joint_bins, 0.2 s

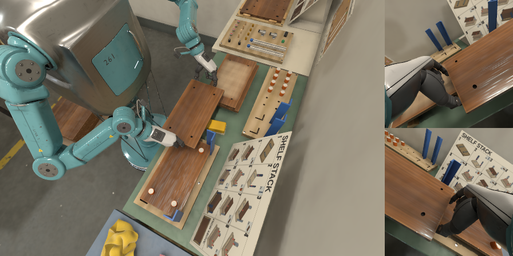R joints 13 36 -33 132 16 -79 54, 395 -147 111, 1 23 -97, 100 -1 1, 46, tips 14 5 124, 15 90 125, 6 44 74. L joints 31 53 -55 132 20 -71 73, 396 164 112, 0 -23 -97, -100 -1 0, 46, tips 13 -5 124, 15 -89 126, 6 -43 74. Torso joints 361. Base. Camera 634 -361 808, -25 38 -89, 90 44 -6

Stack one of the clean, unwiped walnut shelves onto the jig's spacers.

127 129 129 128 129 129 128 118 128 128 128 128 128 128 128 128 128 129 127 128 128 127 126 128 119 128 128 128 129 128 127 128 128 128 128 128 117 128
